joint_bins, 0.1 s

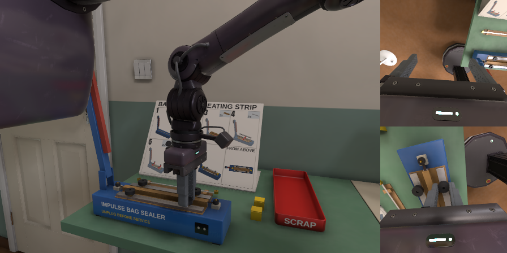R joints 100 46 -125 128 -63 -12 -95, 332 -174 89, 1 0 -100, -99 13 -1, 23. L joints 138 44 -130 97 -84 32 132, 494 288 346, 0 0 -100, 0 -100 0, 110. Torso joints 776. Base. Camera -130 -349 341, 92 33 -18, 34 -94 0

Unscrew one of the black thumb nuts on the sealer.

128 129 133 129 123 131 90 44 129 127 128 127 126 130 127 255 124 128 128 128
